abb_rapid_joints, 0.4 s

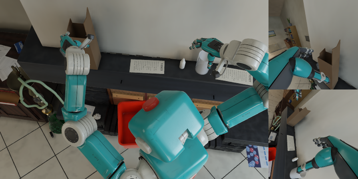R joints 33 124 41 104 126 -95 33, 162 -214 1145, 28 1 -96, 96 3 28, 63, tips 10 -8 81, 14 69 82, 3 70 83, -8 70 80, -19 69 68. L joints 104 14 -40 68 43 -84 74, 459 40 1131, 46 -60 -66, -88 -41 -24, 63, tips 10 8 81, 14 -69 82, 3 -70 83, -8 -70 80, -19 -69 68. Torso joints 605. Camera -89 183 1721, 42 -26 -87, -59 -81 -4
T_ROB_R: MoveAbsJ [33.3,124.5,41.0,103.8,126.4,-94.9,33.1], vmax, fine, tool0;
T_ROB_R: g_MoveTo 63.4;
T_ROB_R: Set_thumb [9.8,-7.6,81.3];
T_ROB_R: Set_index [13.9,69.4,82.1];
T_ROB_R: Set_middle [2.6,69.9,82.7];
T_ROB_R: Set_ring [-8.3,70.1,80.3];
T_ROB_R: Set_little [-18.6,68.7,67.6];
T_ROB_L: MoveAbsJ [104.1,13.9,-40.3,67.7,43.5,-83.7,73.7], vmax, fine, tool0;
T_ROB_L: g_MoveTo 63.4;
T_ROB_L: Set_thumb [9.9,7.6,81.3];
T_ROB_L: Set_index [13.9,-69.4,82.1];
T_ROB_L: Set_middle [2.6,-69.7,82.7];
T_ROB_L: Set_ring [-8.3,-70.2,80.2];
T_ROB_L: Set_little [-18.6,-68.6,67.6];
Set_torso [604.8];

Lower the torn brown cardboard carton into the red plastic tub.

T_ROB_R: MoveAbsJ [33.8,124.8,41.2,103.8,126.8,-95.4,33.3], vmax, fine, tool0;
T_ROB_L: MoveAbsJ [95.1,12.5,-40.0,75.7,30.1,-74.6,93.2], vmax, fine, tool0;
